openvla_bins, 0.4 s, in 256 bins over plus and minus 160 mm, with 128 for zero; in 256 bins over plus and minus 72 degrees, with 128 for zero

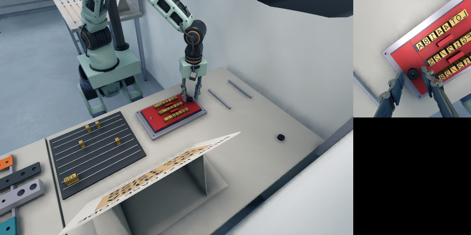R 62 -98 820, 0 65 76, -98 16 -14, 42. Base. Camera 618, 1 -65 -76

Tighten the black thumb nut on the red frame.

127 130 129 128 128 128 0 128 128 128
